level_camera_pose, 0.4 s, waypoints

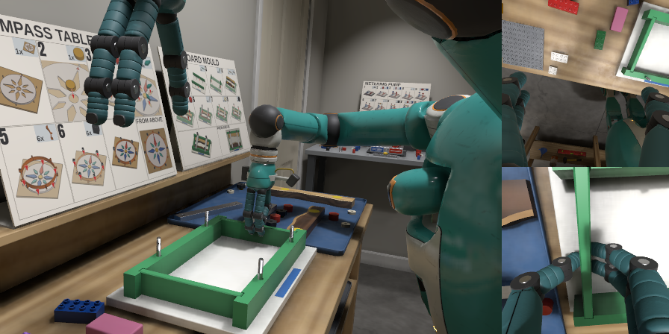R 32 302 862, -2 100 -4, -36 -5 -93, 5, tips 0 -11 144, 12 11 146, -12 11 146. L -94 20 393, 0 100 0, 20 0 98, 126, tips 0 75 145, 12 -74 147, -12 -74 147. Base. Camera 1218, 1 19 98, 100 -5 0
R508575466498600496464495407005t500500500i500500500m500500500 L477505348500600500520500598126t500500500i500500500m500500500 B500500500

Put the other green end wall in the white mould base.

R508576466499600497463497407000t500512495i500489495m500489495
